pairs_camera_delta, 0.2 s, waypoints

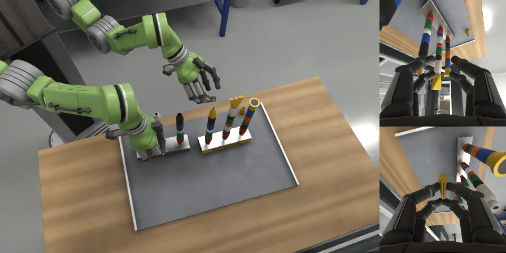R -97 60 786, 21 42 88, -12 -88 45, 6, tips 19 -10 145, 18 13 145, -18 4 146, -18 -5 145. L 62 -105 845, 58 54 61, 33 -84 44, 30, tips 19 24 146, 18 -23 146, -18 -23 147, -18 23 147. Base. Camera 992, 1 -45 -89

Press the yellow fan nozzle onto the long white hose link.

R: position x=+9 y=-48 z=-16 rotation rx=+0.3 ry=-1.7 rz=-1.8 grip=-6 thumb thumb_x=-1 thumb_y=+35 thumb_z=-25 index index_x=+0 index_y=-48 index_z=-39 middle middle_x=+0 middle_y=-47 middle_z=-46 ring ring_x=+0 ring_y=+45 ring_z=-43 | L: position x=+41 y=-7 z=+36 rotation rx=+0.0 ry=-1.3 rz=-2.5 grip=+1 thumb thumb_x=+0 thumb_y=+0 thumb_z=+0 index index_x=+0 index_y=-1 index_z=+0 middle middle_x=+0 middle_y=-1 middle_z=+0 ring ring_x=+0 ring_y=+0 ring_z=+0 | base forward=+0 left=+0 turn_left=+0.0
